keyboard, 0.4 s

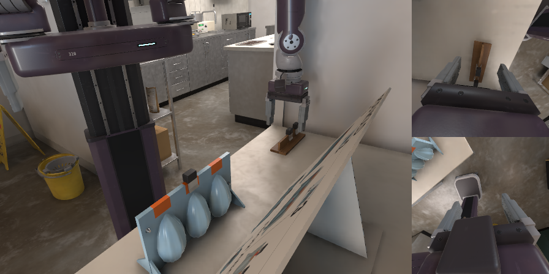R -343 102 349, 0 100 0, -88 0 -47, 94. L 206 304 680, -1 100 -1, -77 0 64, 84. Base. Camera 388, -3 44 90, 100 7 0

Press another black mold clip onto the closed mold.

L> d21 f24 w27
